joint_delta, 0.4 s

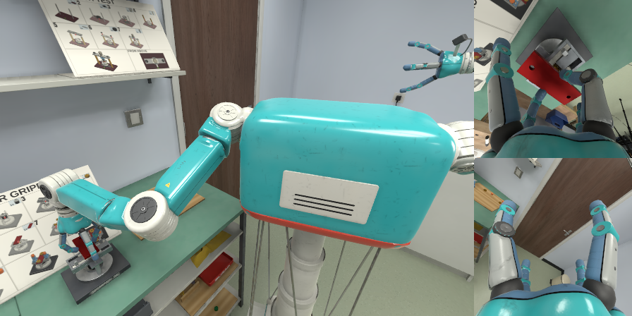R joints 43 56 20 120 -64 74 -90, 363 -235 620, 31 94 -14, 94 -33 -8, 126, tips 0 -73 123, 72 0 123, 0 72 123, -72 0 123. L joints -59 18 78 89 -120 97 -104, -256 651 133, -1 0 -100, 94 -35 -1, 34, tips 0 22 122, 80 0 120, 0 -25 122, -76 0 122. Torso joints 590. Base. Camera -559 65 668, 85 28 -45, 31 -95 1

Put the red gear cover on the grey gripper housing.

L504497494499496493500485t500481491i500500500m500527486r500500500 B500500500
